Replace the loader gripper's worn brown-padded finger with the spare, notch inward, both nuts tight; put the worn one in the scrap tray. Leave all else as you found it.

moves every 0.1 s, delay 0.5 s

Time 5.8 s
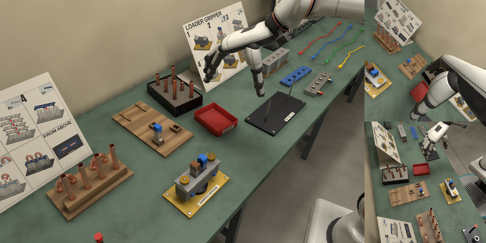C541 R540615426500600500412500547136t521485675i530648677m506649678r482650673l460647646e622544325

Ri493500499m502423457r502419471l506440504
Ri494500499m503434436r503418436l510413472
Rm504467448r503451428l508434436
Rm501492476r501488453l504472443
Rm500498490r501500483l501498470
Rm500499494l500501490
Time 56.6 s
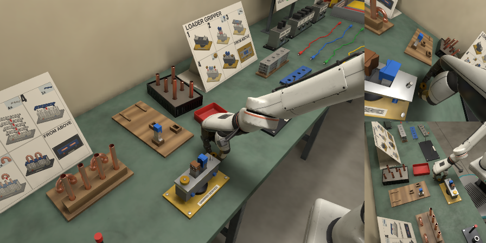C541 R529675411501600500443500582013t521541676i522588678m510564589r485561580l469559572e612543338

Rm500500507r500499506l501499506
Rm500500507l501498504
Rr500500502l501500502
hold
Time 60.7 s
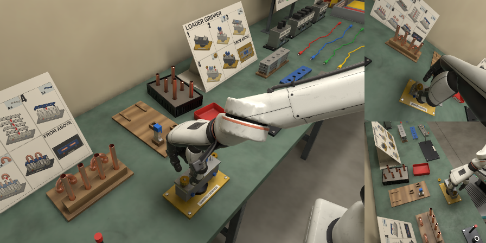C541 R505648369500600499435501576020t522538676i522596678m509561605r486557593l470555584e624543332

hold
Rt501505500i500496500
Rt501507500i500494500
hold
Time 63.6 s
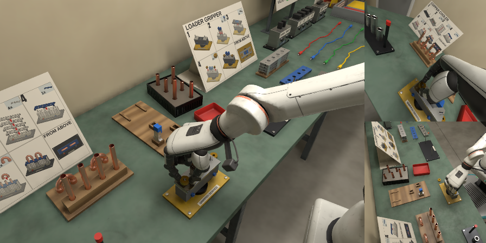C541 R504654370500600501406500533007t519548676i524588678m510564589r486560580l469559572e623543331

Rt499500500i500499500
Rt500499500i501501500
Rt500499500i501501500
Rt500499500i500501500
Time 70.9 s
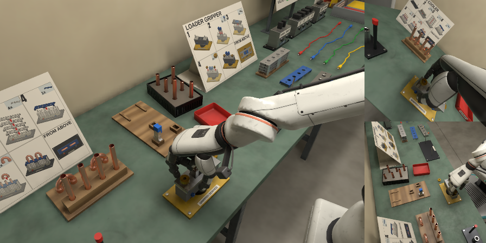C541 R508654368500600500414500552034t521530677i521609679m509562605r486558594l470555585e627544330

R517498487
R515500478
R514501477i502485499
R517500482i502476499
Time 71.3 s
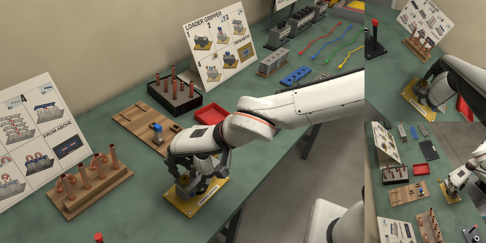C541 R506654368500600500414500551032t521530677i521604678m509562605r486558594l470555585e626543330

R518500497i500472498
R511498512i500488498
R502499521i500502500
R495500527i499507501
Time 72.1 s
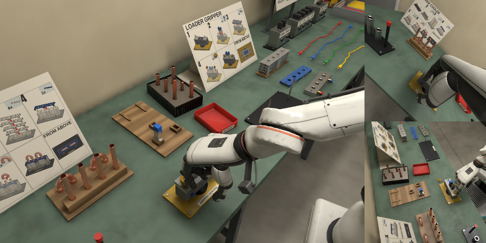C541 R517653361500600501414499551028t521529677i522595677m509562605r486558594l470555585e640546328

R490499487
R486500496i501499500
R488501504i501495500
R494500504i501495500
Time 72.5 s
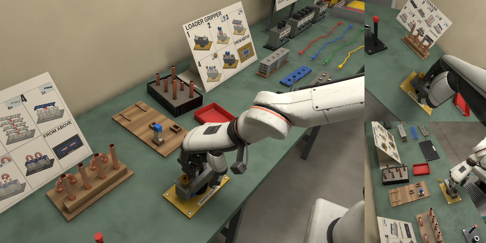C541 R514653370500600500414500551029t521530677i521598677m509562605r486558594l470555585e633544328

R499500501i500496500
Ri500497500
hold
R499499501t500505500i500493499
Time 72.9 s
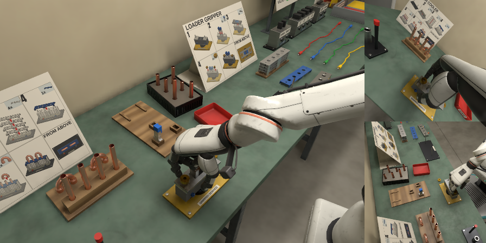C541 R508653368500600500414500552034t521530677i520609678m509562605r486558594l470555585e628544330

R497499502
R496500502t500505500i500494500
R496500502t500501500i500499500
R497500502t500505499i500495499m500500499r500500498l500500499
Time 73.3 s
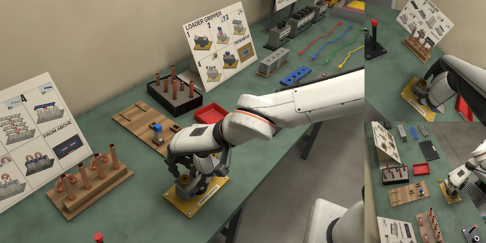C541 R506653369500600500414500551032t521530677i521605679m509562605r486558594l470555585e626543330

Rt500501500i500498500m500501500r500499500l501500500
Rt500504499i500494499m500500499r500500499l500500499
Rt500500501i499500500m500500501r500500501l500500501
Rt500503500i500496500
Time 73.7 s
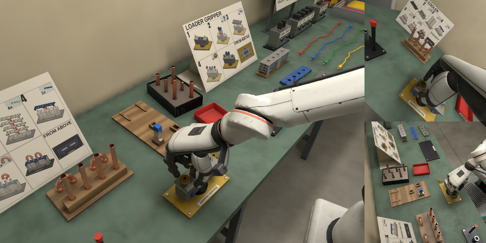C541 R505653369500600500414500551024t521534677i521599678m509562605r486558594l470555585e625543331

Rt500503501
Rt500505500
Rt500505500i500496500
Rt500505500i500496500
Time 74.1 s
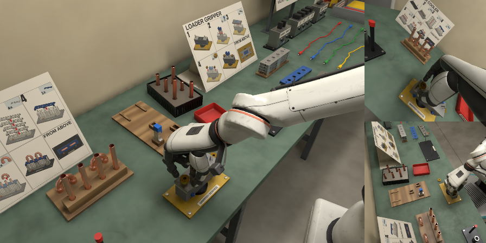C541 R504653370500600500414500551019t521538676i522594677m509562604r486557593l470555584e624543331

Rt500505500i500496500
Rt499500500i500495500
Rt500504499i500496499m500500499r500500499l501500499
Rt501508497i501492497m500500496r500500496l501501497
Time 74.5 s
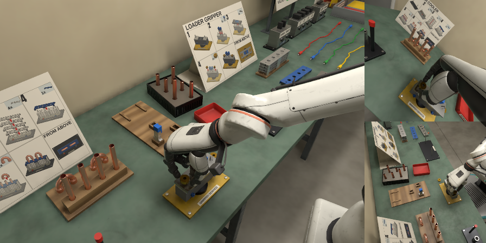C541 R504653370500600500414500551014t521542677i522592678m509561605r486557594l470555585e624543331

Rt501513496i501489496m500499495l501501496
Ri502489497m500500495r500500496l501501496
Rm500500495r500500496l501501496
Rm500500496r500500496
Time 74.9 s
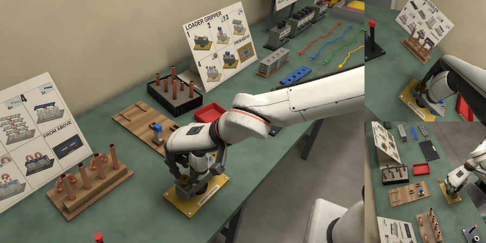C541 R504653370500600500414500551010t521544677i522589678m509562605r486557594l470555585e624543331

Rm500500496r500501496l500501497
R500499500500499500500m500500496r499501496l500500497
R501499500500493500500m500500496r499501496l500501497
R501499500500487500500m500500496r499501496l500501497
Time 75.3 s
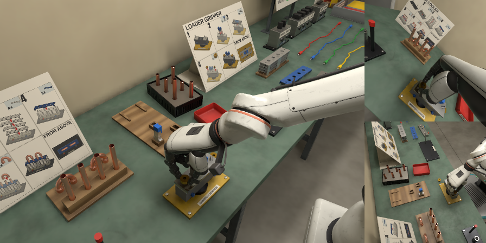C541 R504653370500600500414500551008t522546676i522588678m509562600r486557589l470556580e624543331

R501499500500485500500
R501499500499485500500i501488496m500501497r500502498l500501498
R501497500499487500500
R500493500m500502498r500502498
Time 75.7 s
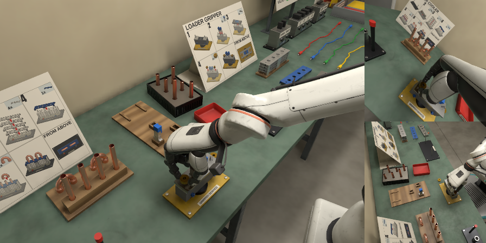C541 R504653370500600500414500551008t522546676i522588678m509562595r486558585l470557577e624543331

R500488501
R498484500
R492483498500503500500
R480485495500508500500
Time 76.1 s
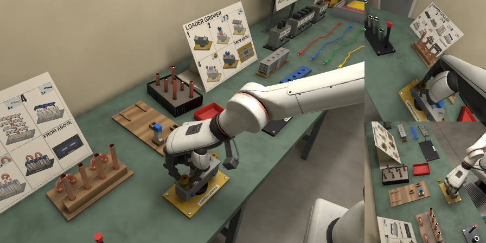C541 R504653370501600501404500529008t521546676i522589678m510562590r486559581l469559573e624543331

R470492493500512500500
R464504491500513500500
R465517491500513500500
R473531493500510501500
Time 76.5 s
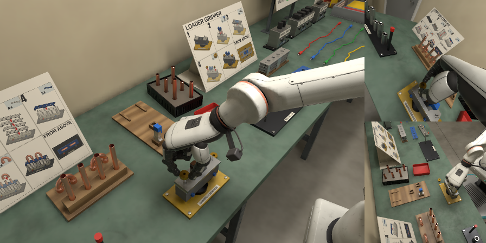C541 R503648370500600500404500527009t521546676i522588677m510564589r486561580l469559572e625543330

R483539495501506501500
R493542496501503501500
R498538496500502502500
R501527498
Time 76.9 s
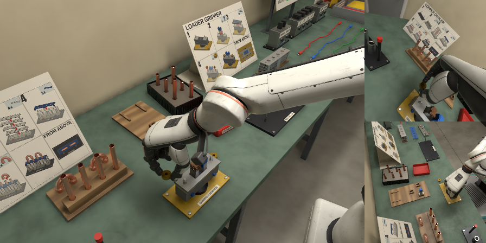C541 R490647367501600500410501543009t521546676i522588677m510564589r486561579l469559572e616543333

R502515500500500501500
R502506501
hold
hold
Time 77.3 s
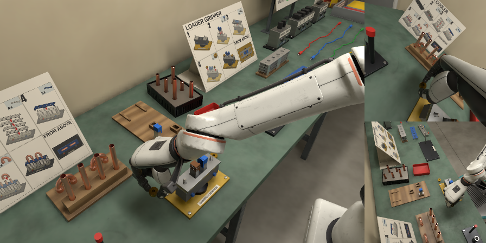C541 R483664365502600500414501551009t521546676i522588677m510564589r486561579l469559572e601544336

hold
hold
hold
R502499501
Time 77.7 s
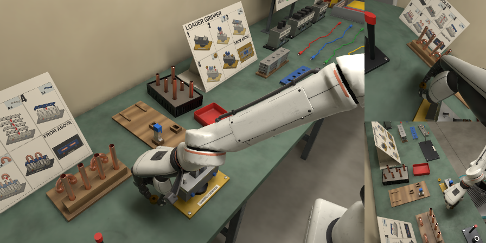C541 R483670365500600500414500551009t521546676i522588677m510564589r486561579l469559572e596545337

hold
R501499501
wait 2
R501505500
R501510500
R501512500
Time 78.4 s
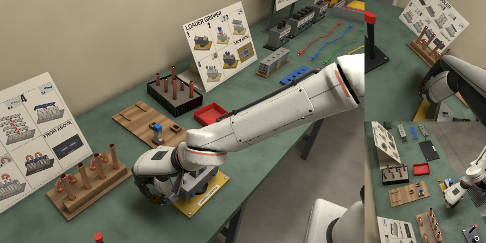C541 R483670365500600500414500551009t521546676i522588677m510564589r486561579l469559572e597545337

R501509501t501508498i501491498
R501505501t500503499i500497499
Rt500499500i500501500
Rt500499500i500501500
Rt500498500i500502500
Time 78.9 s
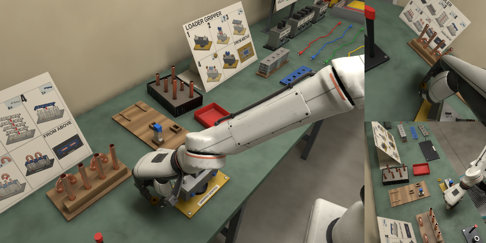C541 R483673365500600500414500551009t521546676i522588677m510564589r486561579l469559572e595546337

Rt500498500i500502500
Rt500494500i500504500m500499502r500499502l500499502
Rm500500503r500496504l500500504
Rt500496500i500503500m499498510r500498508l501497507
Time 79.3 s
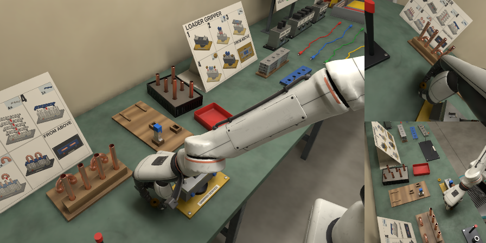C541 R483675365500600500414500551011t521545676i522590678m510564589r486561579l469559572e593546338

Rm499499506r500499506l501499504
Rt500499500m499499510r500500504l502497505
Rm500500508r500500503l501498504
Rm500500507r500500503l501498504
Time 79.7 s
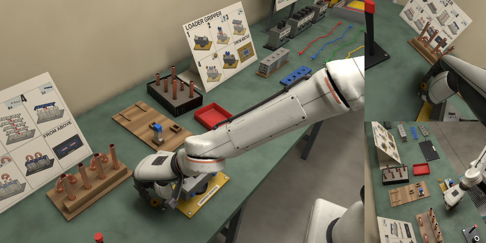C541 R483675365500600500414500551017t521540676i522593678m510563590r486560581l469559574e593546338

Rr500500503
Rr500500503l500500502
R501498501t500496500i499504500r500500503
R501493500t500490500i499509500l500501501
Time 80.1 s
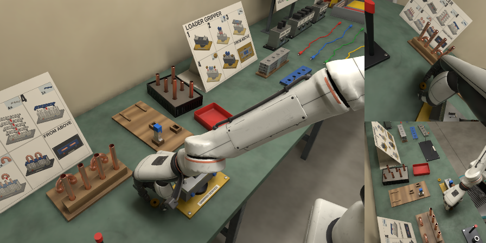C541 R483675365500600500414500551020t521538676i522596678m509561600r486557588l470556580e593546338

R501485499t500486500i499513500m500500501
R500476500i500510500
R501468501
R506458504500501500500
R513452508500502500500
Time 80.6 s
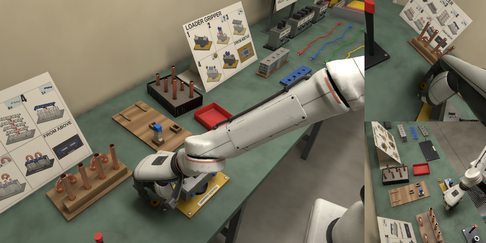C541 R483675365500600500414500551021t521537676i522597678m509562605r486557593l470555584e594546338

R523454515500504499500
R531461520500506499500
R538472522500507499500
R542481523500508499500
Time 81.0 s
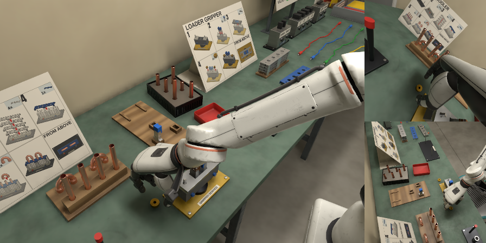C541 R483665365500600500414500552041t521523676i521610678m509562606r486557594l469556585e599545336

R543490523500508499500
R540496520500507499500
R529499515500506498500
R518501510500504498500
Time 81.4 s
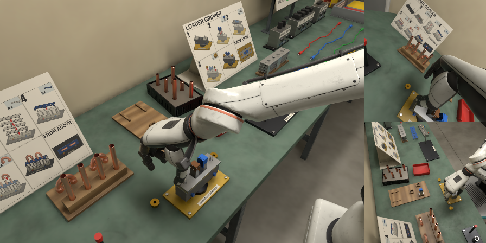C541 R492646371499600500418499557041t521523676i521610678m509562606r486557594l469556585e616543333

R508501506
hold
hold
hold
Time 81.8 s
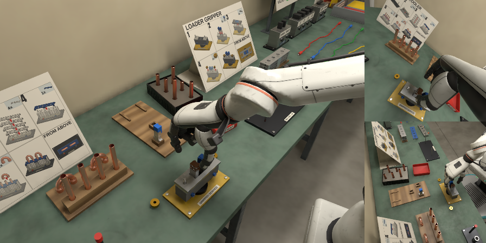C541 R508641378499600500424499564041t521523676i521610678m509562606r486557594l469556585e631544328

hold
hold
Rt500496501i501506501m500500505
Rt500484502i504516502m499503528
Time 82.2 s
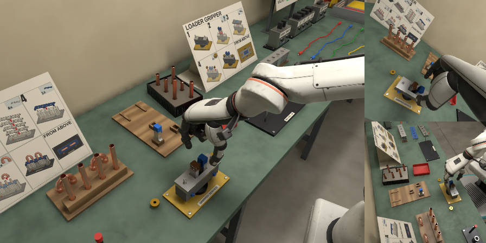C541 R515641382500600500427500568041t521523676i521610678m509562606r486557594l469556585e634545326

Rt500474502i507530501m498531559
Rt501469498i508529498m499576562
Rt501478497i508517498m501573539
Ri505509498m502548512
R501500500i503504499m502522500
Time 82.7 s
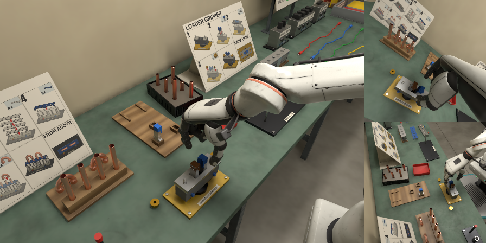C541 R515641382500600500427500568043t521522676i522611678m509561607r486557594l469556585e634545326

Rm501511499
Rt500499500
hold
R500500500t500507501i500497501m500497500
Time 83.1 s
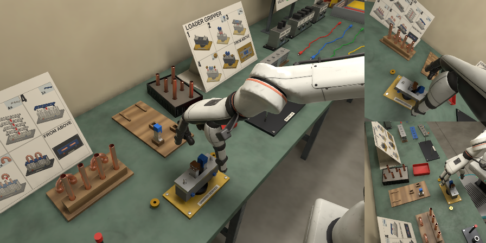C541 R515641382500600500427500568126t522489676i531645678m507627678r486557594l469556585e634545326

R500505500t500513502i500491501m500491500
R500511499t500515501i500488500m500488500
R499520499i500490499m500488500
R499526498i500491499m500488500
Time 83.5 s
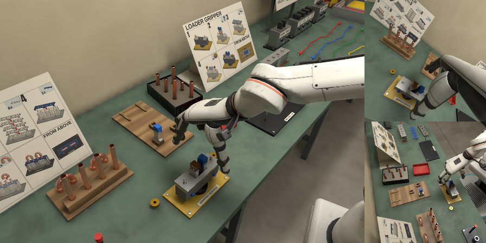C541 R515641382500600500427500568136t522485675i534648677m509648678r486557594l469556585e634545326

R499529498i500488500m500488500
R500527499t499501498i500487500m500488500
R500520500t500508499i500487500m500488500
R500513499t500512500i500487500m500488500
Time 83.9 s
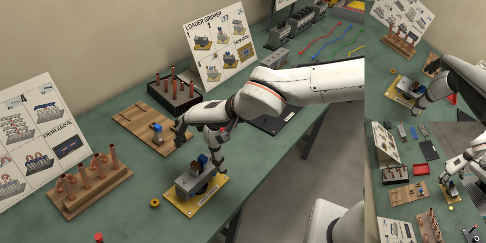C541 R515643381500600500427500568123t522495677i534638679m509640678r486557594l469556585e633545327

R501506500t500512500i500495500m500490500
R501502500t500513500i500495500m500495500
Rt500501500i500499500m500499500
Rt500505500i500494500m500496499r500500498l501500498
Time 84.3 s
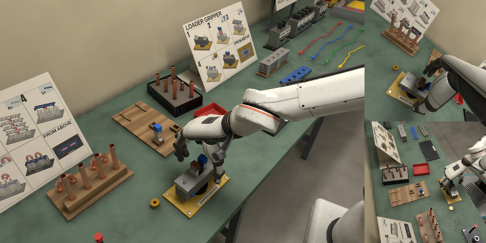C541 R514655381501600500427501568102t521501677i533623678m509625678r486557594l469556585e627544329

Rt500501500i500498500m500498500r499500500l501500500
Rt500505500i500495500m500495500r500500501
Rt500505500i500495500m500496500l500500501
Rt500505500m500495500
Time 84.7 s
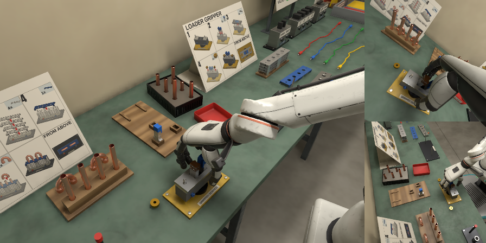C541 R514659381500600500427500568075t521516676i533613678m509612678r486557594l469556585e625543330

Rt500505500i500496500m500496500
Rt500504500i500496500m500496500
Rt500504500i500496500m500496500
Rt500504500i500496500m500496500
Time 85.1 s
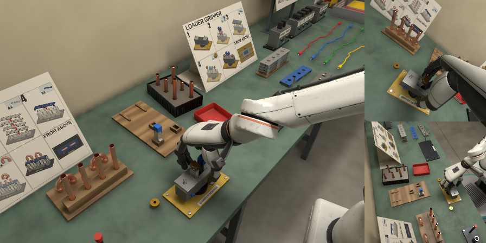C541 R514659381500600500427500568068t521519676i533608678m509609678r486557593l470556584e625543330

Rt500504500i500501500m500496500
Rt500504500m500501500
Rt500502500i500499500m500499500
Rt501513498i499492499m500493498r500500497l500500498
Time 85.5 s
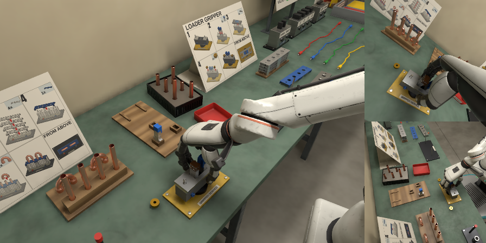C541 R514659381500600500427500568056t522526676i533602678m509603678r486557594l470556585e625543330

Rt501524494i499487497m500487496r500500496l501500496
Rt502530492i499484496m499485495r500500496l501501496
Rr500500496l501501496
Rt502530492i498484496m499484495r500500496l501501496
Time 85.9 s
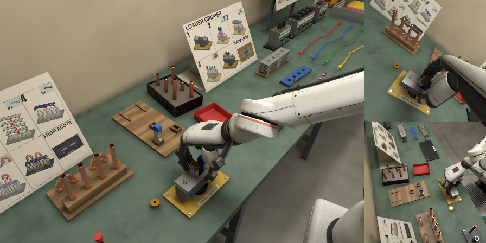C541 R514659381500600500427500568051t522529677i534602678m509601678r486557594l470556585e625543330

Rr500500496
Rr499501496l500501497
R501498500r499501496l500501497
R501495500
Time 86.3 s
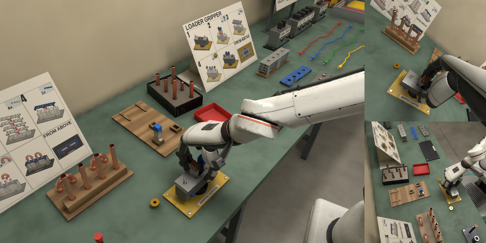C541 R514659381500600500427500568046t522532676i534599678m509599677r486557590l470556581e625543330

R501491500r500501497l500501497
R501487500
R501485501r500502498l500501498
R502484501
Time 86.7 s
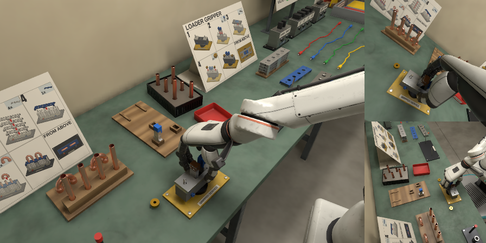C541 R514659381500600500427500568046t522532676i533599678m509599677r486557585l470557577e625543330

R501482501r499502498
R501480501
R500481500
R500483500
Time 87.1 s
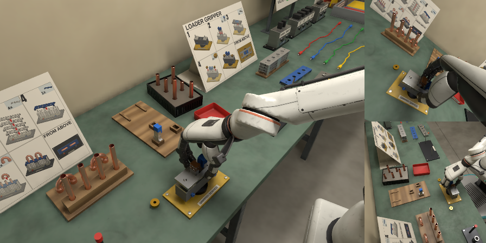C541 R514655381500600500427500568046t522532676i533599678m509599678r486559581l469559573e627544329

R500487500
R500493500
hold
hold
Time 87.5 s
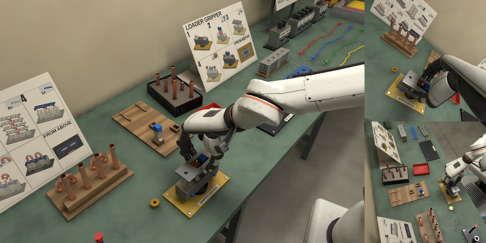C541 R514647381500600500427500568046t521532676i533599678m509599678r485560580l469559572e631544328

hold
hold
hold
hold
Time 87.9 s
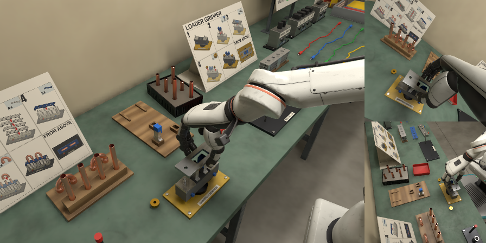C541 R514643381500600500427500568046t521532676i533599678m509599678r485560580l469559572e633545327

R500500500
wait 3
R498494503
R495489507
R488488518
R481490529
R474493537
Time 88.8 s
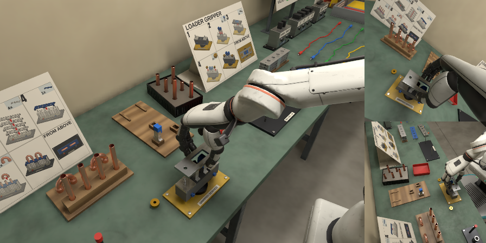C541 R514643381500600500427500568046t521532676i533599678m509599678r485560580l469559572e633545327

R471496540
R470498542
R469498543
R469498543
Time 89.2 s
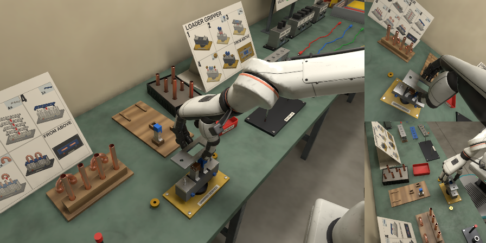C541 R510639386500600500427500568046t521532676i533599678m509599678r485560579l469559572e630544328

R468499544
R470499543
R470498543
R469497542
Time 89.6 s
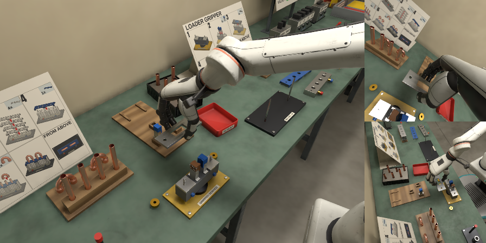C541 R498638404501600499426502568046t521532676i533599678m509599678r485560579l469559572e613543335

R469498541
R469499540
R470500540
R471502540
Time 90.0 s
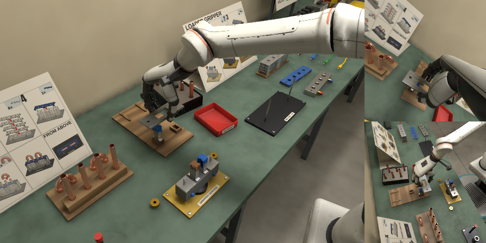C541 R484638424502600499426502568046t521532676i533599678m509599678r485560579l469559572e596547347

R472505539
R473511539
R472519538
R477530531
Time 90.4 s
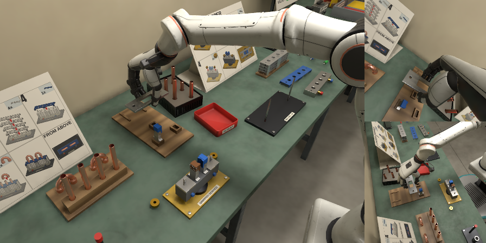C541 R471638442502600499426502568046t521532676i533599678m509599678r485560579l469559572e581555360

R483539525
R490542515502501502500
R495540506
R498527500
